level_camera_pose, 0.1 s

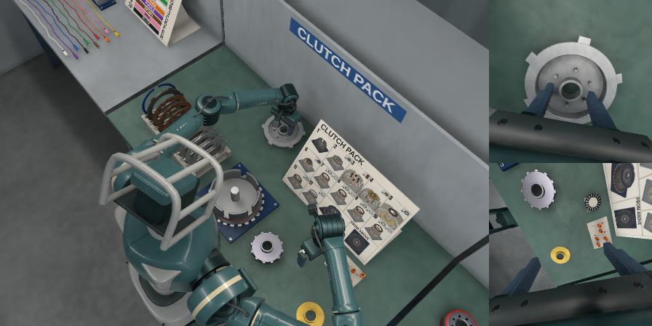R 203 1227 381, 0 100 0, 85 0 52, 110. L 144 1432 948, 0 100 -1, -74 0 67, 58. Base. Camera 2328, -1 88 48, 100 1 0
R551807345500600500585500552110 L536858487500600499426500567058 B500500500

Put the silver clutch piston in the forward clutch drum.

L536861487500600499426500567058
